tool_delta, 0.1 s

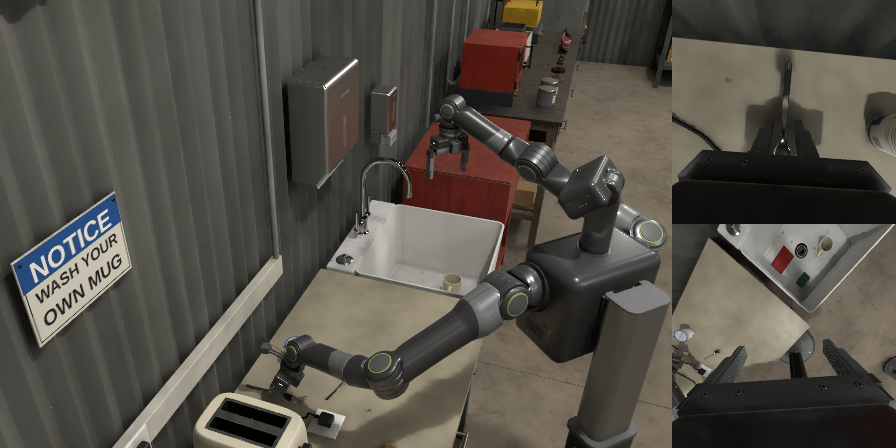R 335 894 1768, 0 100 0, 92 0 40, 110. L -190 1370 1309, -39 91 15, 36 0 93, 29. Camera 1386, -1 52 85, 100 1 0

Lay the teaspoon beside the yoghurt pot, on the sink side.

R500500500500500500500 L500500500500500500505
